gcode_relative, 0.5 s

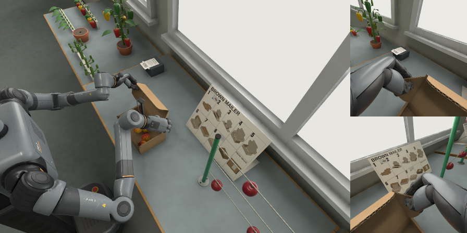R 641 -92 1010, 52 45 -73, 57 -81 -10, 0, tips 17 40 122, 24 54 123, 6 55 124, -14 63 120. L 631 188 1005, 53 -43 -73, -53 -84 10, 0, tips 16 -39 123, 24 -52 125, 6 -55 124, -14 -58 120. Base. Camera 321 -650 1895, 34 50 -80, 84 -54 2

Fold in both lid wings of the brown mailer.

T1 G91 G1 X-6.0 Y17.0 Z1.4 A-1.1 B0.1 C-5.9 S0.0
T2 G91 G1 X-4.8 Y-16.7 Z1.3 A1.1 B-0.3 C6.0 S0.6
T2 M100 (thumb) 0.7 1.1 1.6
T2 M100 (index) 0.1 1.8 -1.0
